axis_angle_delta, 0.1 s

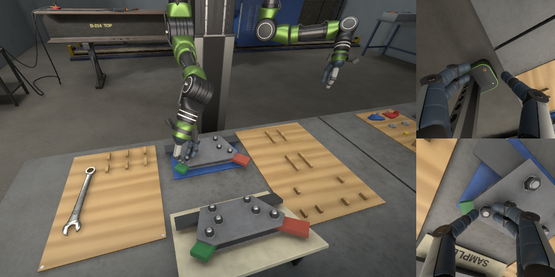R 564 -290 54, -2 2 -100, -64 76 3, 24, tips 0 -21 146, 12 20 146, -12 20 147. L 349 452 164, -1 0 -100, 83 -56 0, 55, tips 0 37 146, 12 -35 146, -12 -36 146. Base. Camera 1049 -374 537, -73 24 -63, 29 96 4

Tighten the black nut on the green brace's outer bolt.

right position: 0.1 0.1 -0.1; rotation: 0.21 -0.09 0.97 2.9; gripper: 1.5; thumb: 0.0 0.5 0.0; index: 0.0 -0.4 0.0; middle: 0.0 -0.5 0.0
left position: 0.0 0.0 0.0; gripper: 5.5; index: 0.0 0.0 0.0; middle: 0.0 0.0 0.0
base: 0.0 0.0 0.0
